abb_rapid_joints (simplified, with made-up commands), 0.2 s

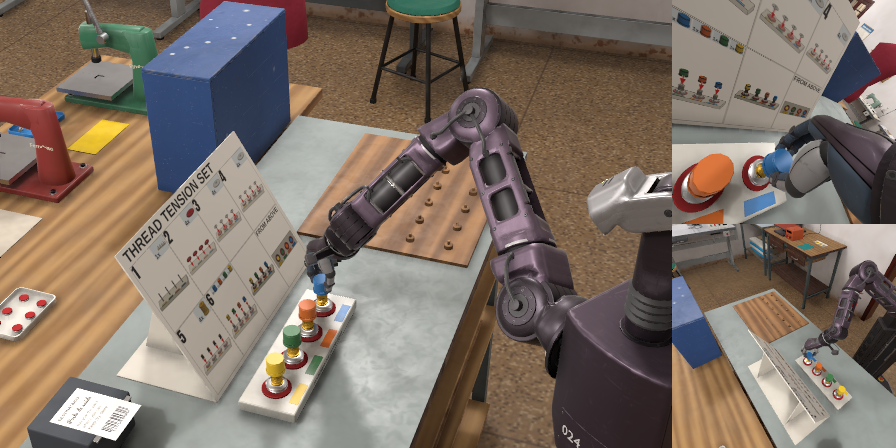R joints 34 132 -78 117 61 -49 111, 149 -601 84, 0 0 -100, -10 -100 0, 21, tips 10 22 104, 20 56 105, 4 55 104, -8 34 48, -18 34 43. Torso joints 607. Base. Camera 860 538 1127, -45 -69 -57, -83 56 -2
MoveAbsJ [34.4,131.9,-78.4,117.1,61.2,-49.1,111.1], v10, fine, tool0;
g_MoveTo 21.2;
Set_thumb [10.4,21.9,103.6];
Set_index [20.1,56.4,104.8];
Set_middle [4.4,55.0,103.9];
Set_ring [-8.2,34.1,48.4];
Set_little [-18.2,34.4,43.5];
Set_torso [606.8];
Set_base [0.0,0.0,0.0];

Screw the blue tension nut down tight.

MoveAbsJ [29.4,126.0,-69.4,111.9,73.3,-67.2,126.4], v200, fine, tool0;
g_MoveTo 6.4;
Set_thumb [15.9,42.9,96.1];
Set_index [18.7,46.7,101.9];
Set_middle [4.4,47.9,100.9];
Set_ring [-8.3,34.0,48.4];
Set_little [-17.8,33.9,43.7];
Set_base [-0.1,0.0,0.0];
